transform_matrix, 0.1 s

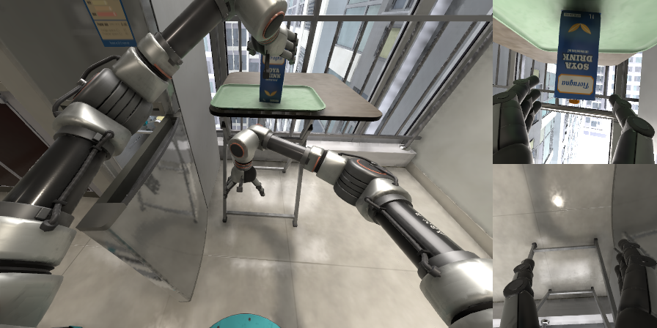R 557 45 482, 0 0 -100, 0 100 0, 126, tips 0 -75 145, 23 74 147, 0 74 147, -23 74 147. L 764 -34 931, 90 -18 -39, 19 98 -1, 110, tips 0 65 145, 23 -63 147, 0 -63 147, -23 -63 147. Camera 134 6 1009, 75 5 -66, 7 -100 0
right matrix: -1.000 0.000 0.000 0.557 0.000 1.000 0.001 0.045 0.000 0.001 -1.000 0.482; gripper: 0.126; thumb: 0.000 -0.075 0.145; index: 0.023 0.074 0.147; middle: 0.000 0.074 0.147; ring: -0.023 0.074 0.147
left matrix: -0.388 0.189 0.902 0.764 0.069 0.982 -0.176 -0.034 -0.919 -0.006 -0.394 0.931; gripper: 0.110; thumb: 0.000 0.065 0.145; index: 0.023 -0.063 0.147; middle: 0.000 -0.063 0.147; ring: -0.023 -0.063 0.147

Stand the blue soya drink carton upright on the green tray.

right matrix: -1.000 0.000 0.000 0.557 0.000 1.000 0.000 0.045 0.000 0.000 -1.000 0.482
left matrix: -0.393 0.188 0.900 0.731 0.070 0.982 -0.174 -0.027 -0.917 -0.006 -0.399 0.947; gripper: 0.112; thumb: 0.000 0.066 0.145; index: 0.023 -0.064 0.147; middle: 0.000 -0.064 0.147; ring: -0.023 -0.064 0.147
